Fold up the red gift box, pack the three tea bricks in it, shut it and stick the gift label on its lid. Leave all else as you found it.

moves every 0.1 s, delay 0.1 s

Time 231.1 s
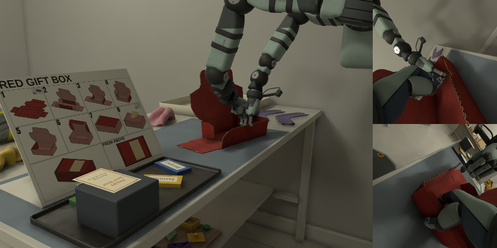C514 R567584573510598514441517421025t513520605i518558605m504557606r489558602e613474594 L546571546508595530441529424000t529445586i517465553m504466554r491468549e538474488

Ri499499499 L454505490500508502500
Rt500502500 L466508492500506502500
L482511495
L494513498
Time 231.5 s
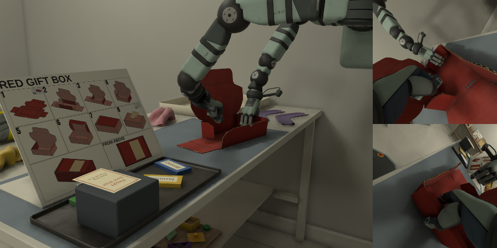C514 R567584572510598514441517421024t513520605i517558605m504557606r489558602e613474594 L526574542509595529432527432000t529445586i517465553m504466554r491468549e534487480

L501512500
Rt500502499 L503509500
Ri501498500 L503506499
L503506498
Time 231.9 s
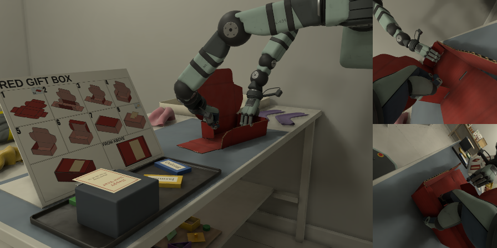C514 R567584573510598514441517421024t513521605i517558605m504557606r489558602e613474594 L524579541508595529432526432000t529445586i517465553m504466554r491468549e534494479

L503504498
L503502498
Ri500499500
L502501499
